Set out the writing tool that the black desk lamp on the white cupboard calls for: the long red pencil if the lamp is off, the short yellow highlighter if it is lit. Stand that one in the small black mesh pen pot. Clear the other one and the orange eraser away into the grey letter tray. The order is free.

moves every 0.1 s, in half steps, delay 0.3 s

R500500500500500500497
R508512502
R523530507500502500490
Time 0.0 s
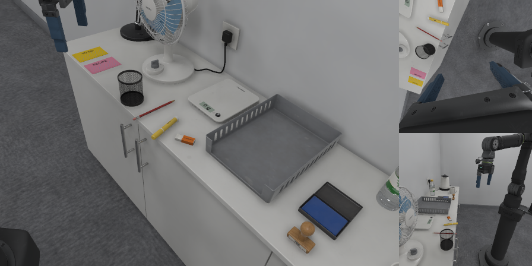C544 R439579404500600500494500400110

R539550510500506500500
R554568513500508500488
R562580514500508500500
R566584516500508500493
R566584516501508498500
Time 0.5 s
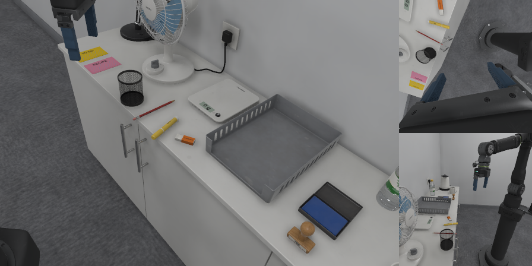C544 R445587406500600500491500400094

R567584517501508498493
R566584516500508500500
R566582516500508500494
R566582516501508498500
R565582518501508498493
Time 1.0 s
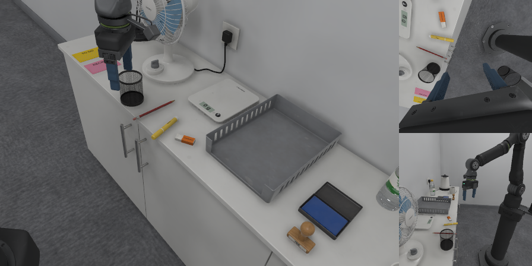C544 R463609410500600500483500401080

R565580518501508498500
R564582515501508498494
R564582515501508498500
R567584517500508500494
R563578517500506500500
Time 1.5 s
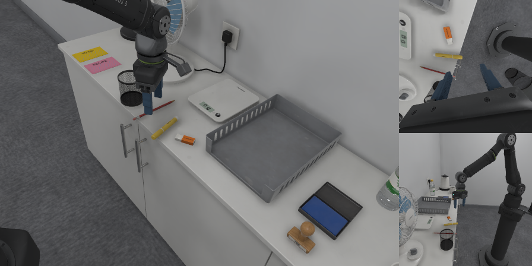C544 R481632415500600500476500403061

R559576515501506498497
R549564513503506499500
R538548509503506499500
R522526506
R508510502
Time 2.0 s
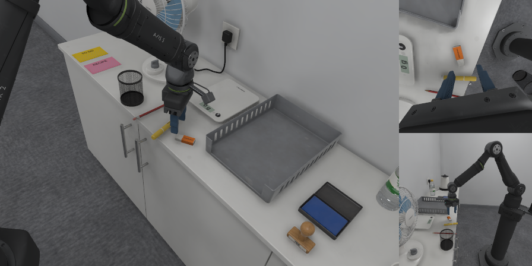C544 R497654419500600500469499405052

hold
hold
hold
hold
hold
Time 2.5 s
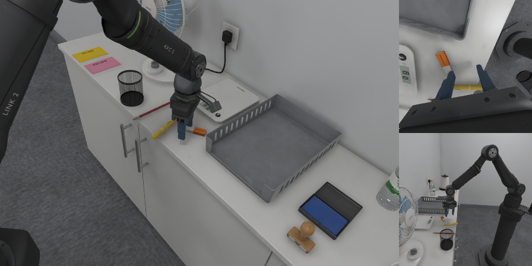C544 R501659420500600501468501405052

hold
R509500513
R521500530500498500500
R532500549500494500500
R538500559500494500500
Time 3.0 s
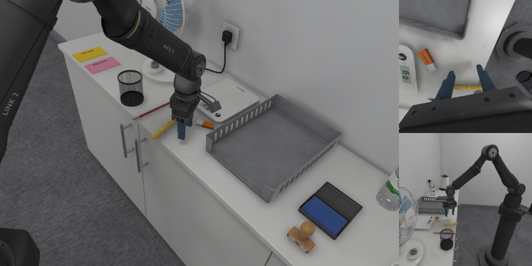C544 R502658420500600501468501405052

R542500560500494500500
R539500557500494500500
R530500543
R519500529500498500500
R509500513
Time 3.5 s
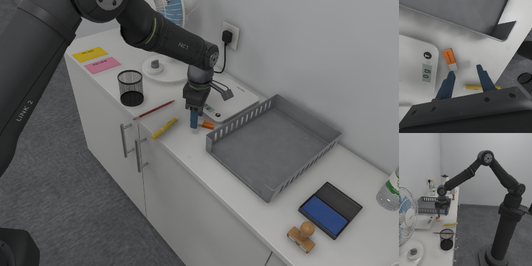C544 R511658434500600500472500404052

hold
R502500501
hold
R500502500500500500492
R500514500500502500500
R501528503500504500490
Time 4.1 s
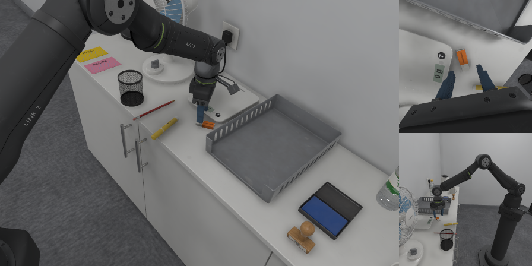C544 R515658439500600500473500404052

R503534504
R502530501
R500528500500502500500
R500522500
R500514500
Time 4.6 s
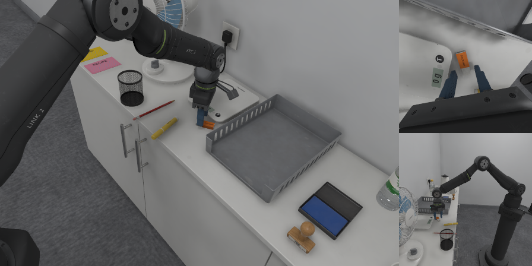C544 R515664440500600500472500404042

hold
hold
R500500500500500500460
R500500500500500500460
R500500500500500500460
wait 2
R500500500500500500477
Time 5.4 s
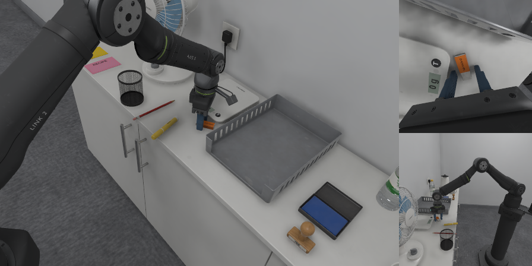C544 R515668440500600500471500404042

hold
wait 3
R500476500
R500448500
R500422500
R500414500
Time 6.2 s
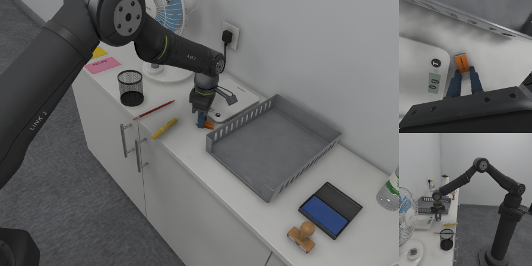C544 R515668440500600500471500404021

R500422500
R500450500
R500474500
R500490500
hold
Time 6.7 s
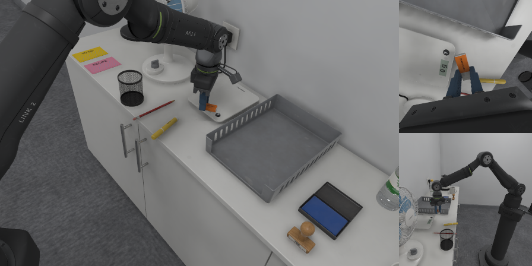C544 R515648440500600500471500404021

hold
R515500483500492500500
R531500464500484500500
R549500444500478500500
R561500434500472500500
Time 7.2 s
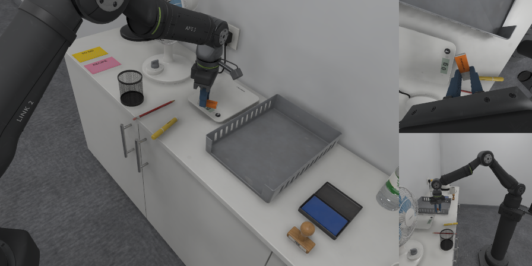C544 R515646439500600500472500404021

R567498426500468500500
R568498424500466500500
R567502426501466498500
R559514433498468499500
R547538445498474499500
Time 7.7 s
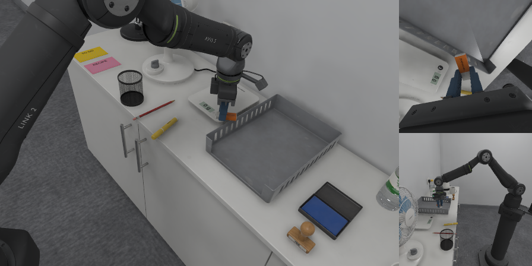C544 R530646423500600500496500400021

R535560459500482500500
R519564480500488500500
R507560495
R500548500501496498500
R500534500
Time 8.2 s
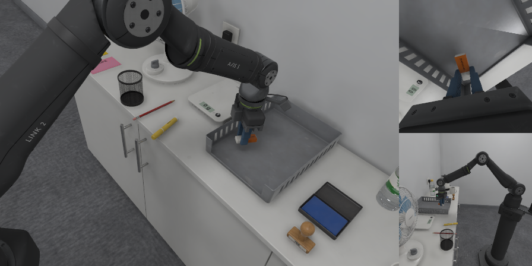C544 R543655408499600500520500402021

R500524500500500500500
R500522500500500500523
R500514500500500500500
hold
hold
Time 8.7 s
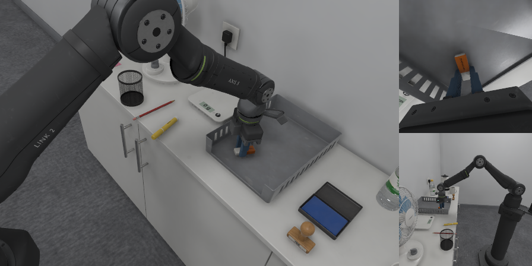C544 R544666407500600500523500403021

hold
hold
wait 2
R500476500501498498500
R497450501503494499500
R489424504504488500500
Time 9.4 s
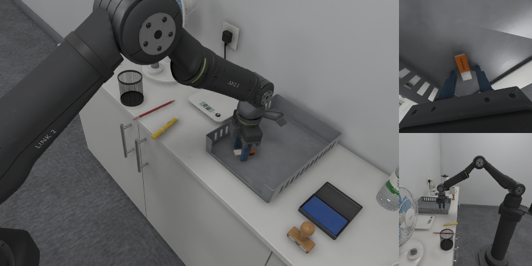C544 R544667407500600500523500403044

R480416508507484499504
R466426515511478496500
R456452518512472497500
R445472522514468498500
R439482526515468496500
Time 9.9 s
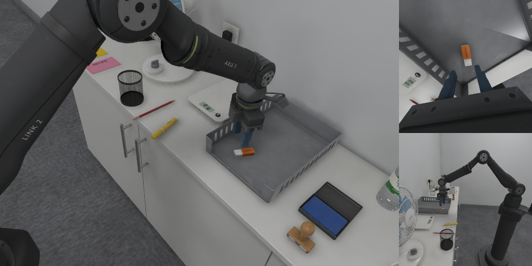C544 R541650409501600505533504406044

R434490526515468496500
R430496526514466498500
R429496528516466499500
R426496529517466497500
R426496529515468496500
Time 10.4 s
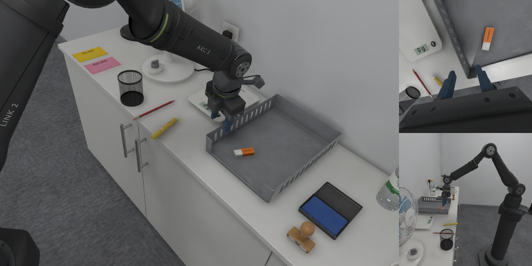C544 R525644415501598519559514421048

R426494529515468496504
R424494528517466497500
R425494526517466497500
R427496527514468498500
R432496525514470498500
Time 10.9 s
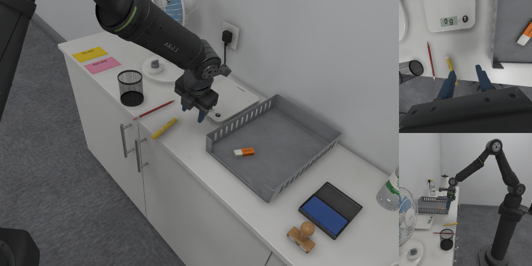C544 R504643423496594533581522446048

R447498519512476499500
R465498512507484499500
R483498507504492500500
R496500500503498499503
R500500500500500500500
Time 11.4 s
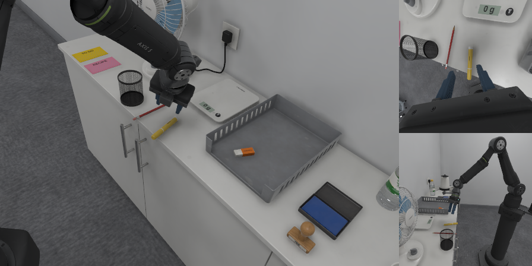C544 R487642429489590542593525472052

hold
R500500500500500500496
hold
hold
hold
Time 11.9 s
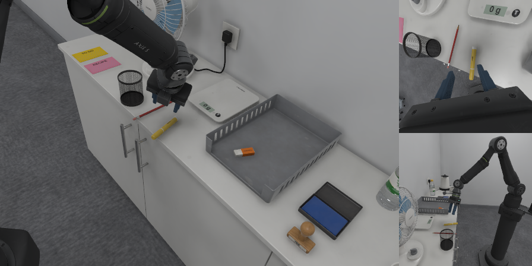C544 R486642430488590543593525474055

R502510501494504499500
R501520503485510499500
R497530505477514498500
R497536505470516497500
R500540504469520496500
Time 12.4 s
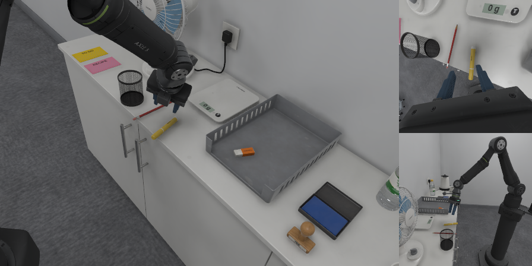C544 R486643430489591540593524472049

R498540504470520494500
R497538505470518494500
R497536505470518497500
R498526504477516498500
R499518502484510497500
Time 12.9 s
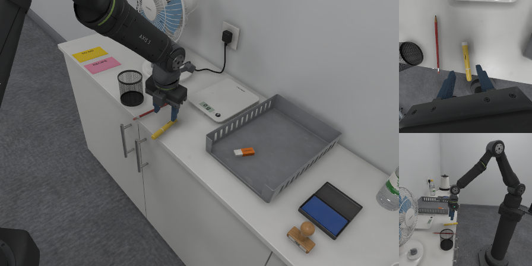C544 R486653431497599516587510452049

hold
R500502500498502499500
hold
hold
R500516500500498500489
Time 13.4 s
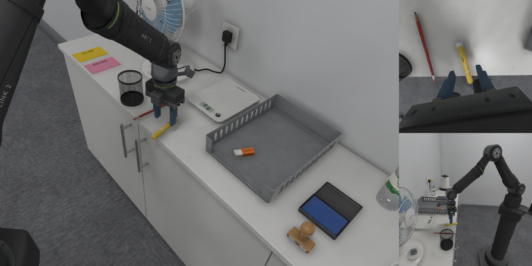C544 R485658432500600500582500443049

R500530500500498500487
R500534500
R500530500
R500526500
R500524500
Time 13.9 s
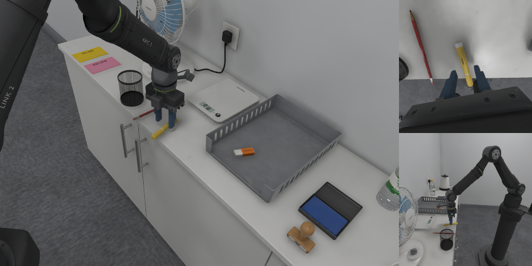C544 R485663431500600500582500443036

hold
R500504500
R500500500500500500464
hold
hold
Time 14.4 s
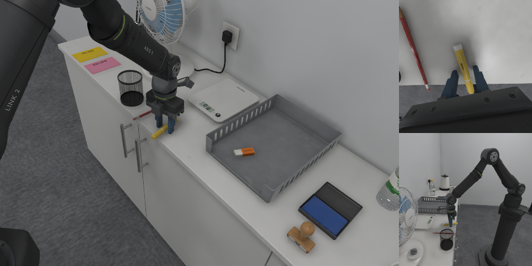C544 R485668432500600500582500443036

hold
hold
hold
hold
hold
R500476500
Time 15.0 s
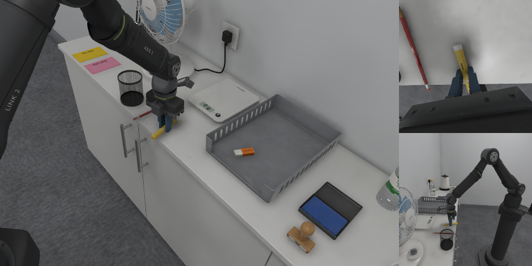C544 R485668432500600500582500443015

R500448500
R500422500
R500414500
R500424500
R500448500
R500474500
hold
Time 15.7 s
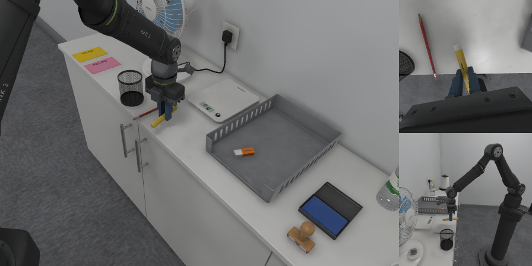C544 R485653432500600500582500443015

hold
R523500498500496500500
R549500495500492500500
R575500492500486500500
R592500489500484500500
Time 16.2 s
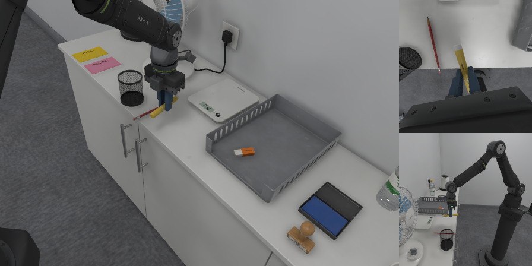C544 R485646432500600500582500443015

R599500488500482500500
R601498489501482498500
R604500488501482498500
R606500487500482500500
R604500488500482500500
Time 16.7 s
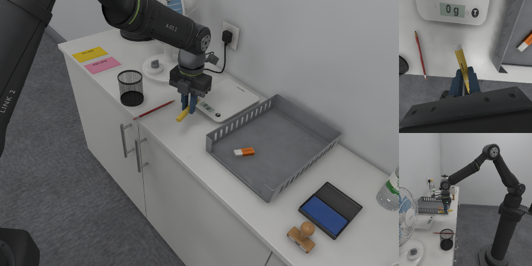C544 R506646429500600500589500454015

R605498489500482500500
R604498488501482498500
R606500487501480498500
R604504488501480498500
R599512488500480500500
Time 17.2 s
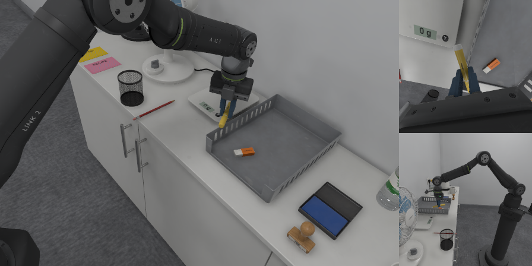C544 R534646426499600500595501470015

R588536489498484499500
R568560493499488497500
R537568498501492498500
R512564499
R499550502501498498500
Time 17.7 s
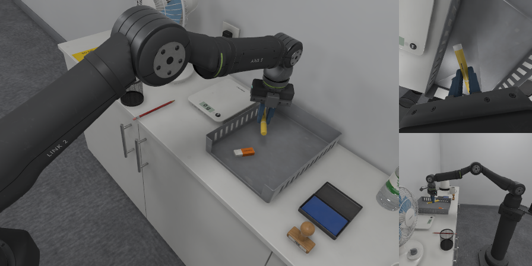C544 R563651422500600499599500489015

R499534502
R500526500
R500524500499500502524
R500514500
hold
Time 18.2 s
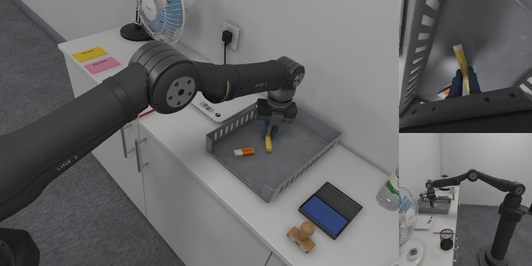C544 R566664422501600500600499492015

hold
hold
hold
hold
hold
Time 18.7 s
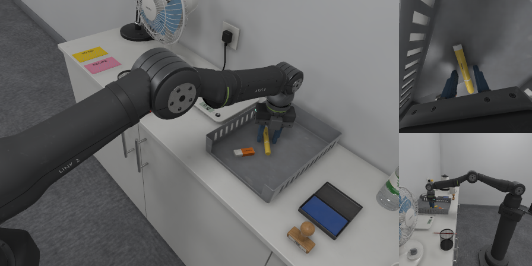C544 R566667422500600500600500492039

R500476500
R497450501500504500500
R488424506500506500500
R475414510497508501505
R449428522495516502500
R424454534494524504500
R408478544494526504500
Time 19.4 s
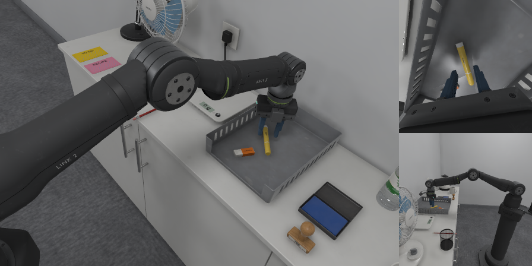C544 R565657423500600500599500489039

R407496542494524504500
R403504544494524504500
R404504542494524504500
R400506545494524504500
R405504545494522504500
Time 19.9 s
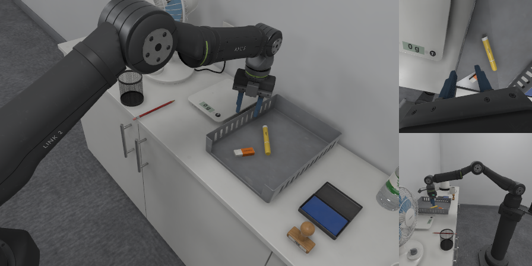C544 R545646432497600495595501470044

R400506545494524504500
R403506544494524504504
R402504546496522505500
R400504545496524505500
R403504544494524504500
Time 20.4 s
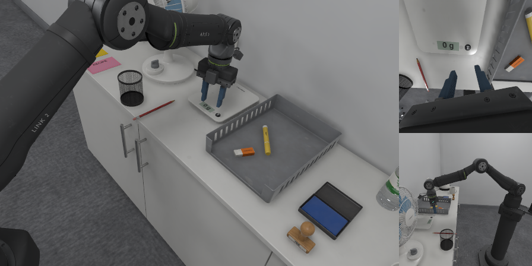C544 R518648444493599490586501449044

R406508543494524504505
R411522541494522504500
R425534535496518505500
R454542522498510504500
R480538508
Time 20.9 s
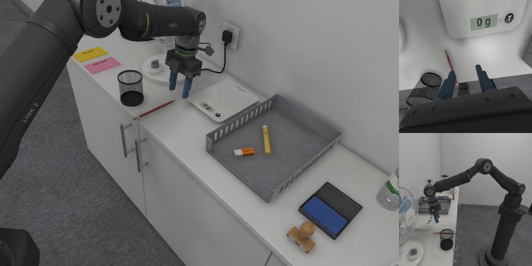C544 R492649456487598487572500431049

R495524502500500500500
R500508500500500500503
hold
hold
hold
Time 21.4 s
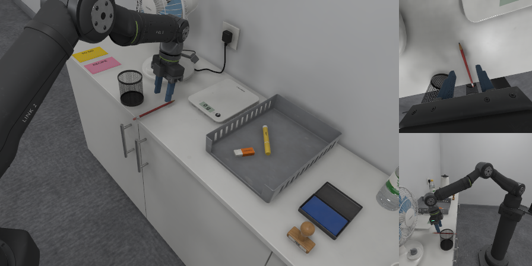C544 R481658461484598486566500425049

R500500500500500500494
hold
hold
R500514500500500500479
R500530500500500500480
R500534500
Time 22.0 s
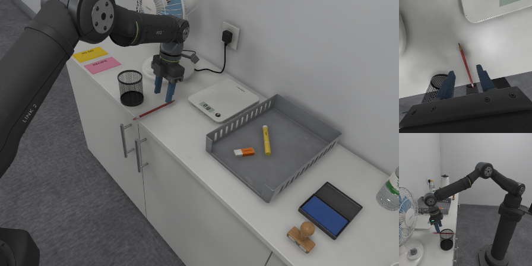C544 R481658461484598486566500425052

R500530500
R500524500
R500522500
R500514500
hold
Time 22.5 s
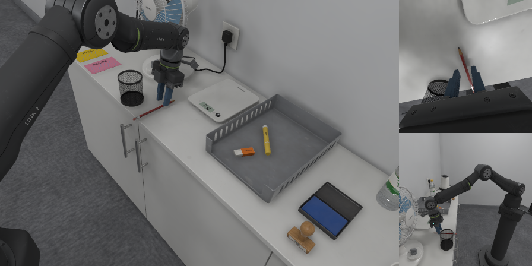C544 R481665461484598486566500425028

hold
R500500500500498500472
R500500500
hold
hold
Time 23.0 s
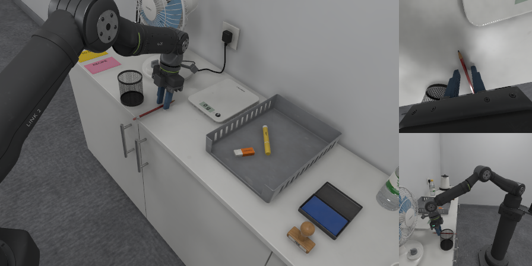C544 R481668461484598486566500425028

hold
hold
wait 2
R500476500
R500452500501502498500
R502436501505506489500
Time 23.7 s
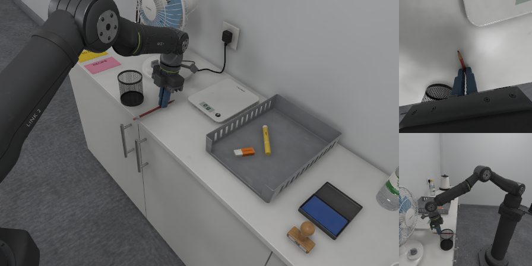C544 R481668461484598486567500426006

R505430503510508478500
R507424503513512473500
R507426503514514471500
R507424503515514469500
R506426505516512468500
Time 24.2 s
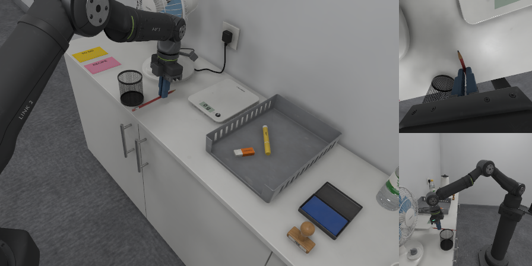C544 R481655461492599491564498423006

R507426503515512469500
R505426504515514469500
R500432504515514469500
R495440506515512469500
R488446507515512469500
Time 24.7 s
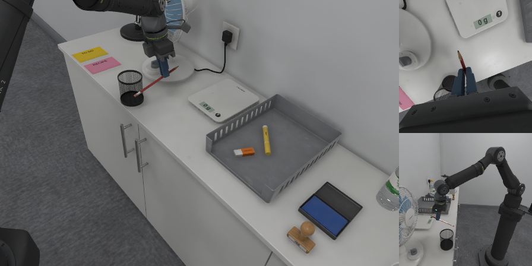C544 R484633462523597505551493414006

R480450508515514469500
R471454510516514468500
R463460511515514469500
R451466514515514469500
R447474514515514469500
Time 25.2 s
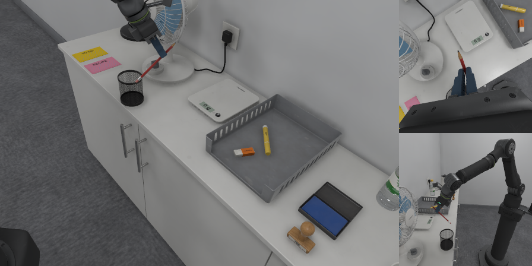C544 R481619464548587513539493408006

R441482516515512469500
R439490515514512471500
R450496511510510478500
R467496509507506486500
R485498504503502493500
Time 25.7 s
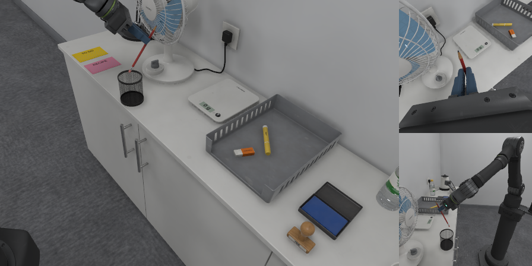C544 R468610468572567517526497403006

hold
R500500500
R500500500
R500504500
R501522498
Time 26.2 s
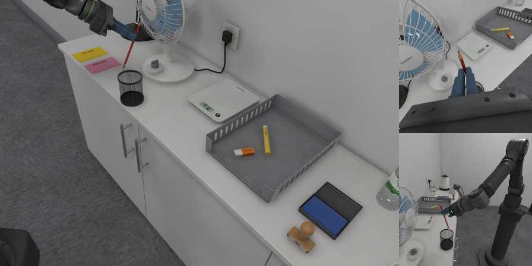C544 R460609470580557517521500402006

R500544500
R500560500
R500568500
R500568500
R500568500
R500554500
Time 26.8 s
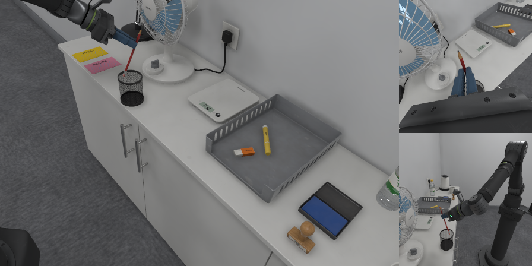C544 R460618470580557517521500402006

R500540500
R500528500
R500524500
R500522500
R500522500500500500514
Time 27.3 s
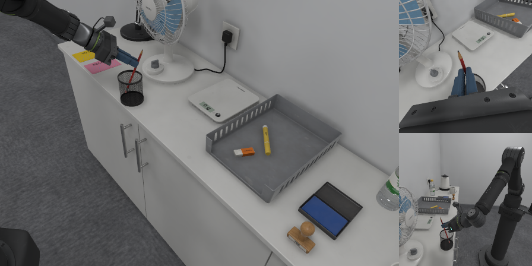C544 R460633470580557517521500402006

R500514500
hold
hold
hold
hold
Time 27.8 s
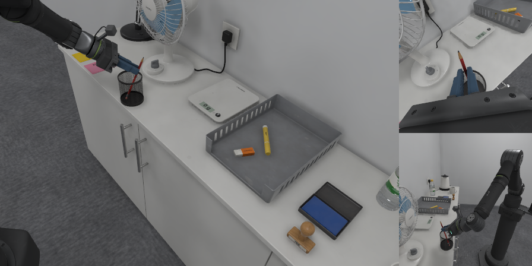C544 R460639470580557517521500402020

R486488498
R471478495500500500504
R461470492
R460464492500502500526
R460450492
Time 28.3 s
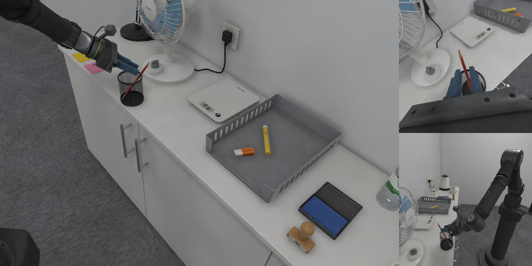C544 R458637469580557517521500402020

R461440492500500500533
R461436492
R464436492500500500509
R474452494
R482466496
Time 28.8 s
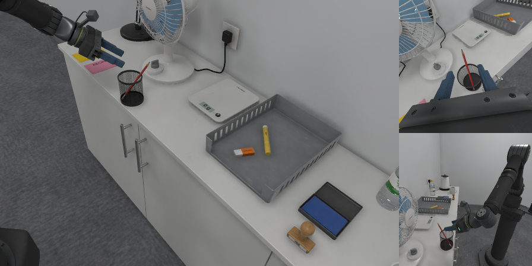C544 R448626467580557517520500402066

R491484500
hold
hold
hold
hold
